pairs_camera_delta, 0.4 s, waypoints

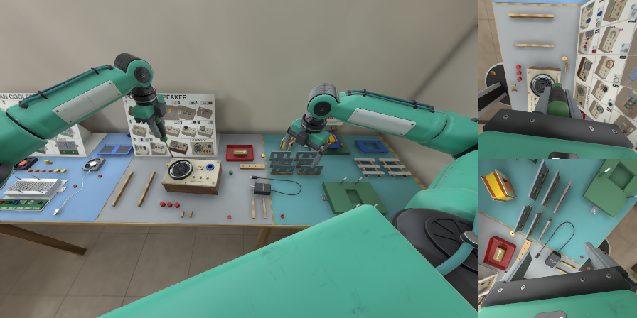R 222 -18 582, 0 66 76, 64 58 -50, 110. L -289 -101 585, -4 66 75, 18 -74 65, 29. Base. Head -20 49. Camera 611, 0 -66 -75

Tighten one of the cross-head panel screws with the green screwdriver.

R: position x=+0 y=+0 z=+0 | L: position x=-3 y=+4 z=+9 rotation rx=-0.1 ry=-0.6 rz=-0.6 grip=-29 | base forward=+0 left=+0 turn_left=+0.0 | head pan=-0.1 tilt=+0.0
